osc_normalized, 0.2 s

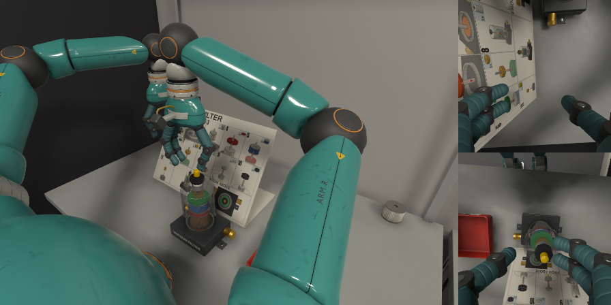R 369 48 273, 0 0 -100, 0 100 0, 44, tips 0 -31 145, 12 30 147, -12 30 147. L 530 265 237, -1 0 -100, -97 24 1, 64, tips 0 41 145, 12 -39 147, -12 -40 147. Base. Camera 0 -261 563, 76 43 -50, 49 -87 0

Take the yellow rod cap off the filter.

[0.066, 0.021, -0.031, 0.000, 0.000, -0.111, 0.30, 0.000, 0.000, 0.000, 0.000, 0.000, 0.000, 0.000, 0.000, 0.000, 0.000, 0.000, 0.000, 0.000, 0.000, 0.000, -0.01, 0.000, 0.000, 0.000, 0.000, 0.000, 0.000, 0.000, 0.000, 0.000, 0.000, 0.000, 0.000]
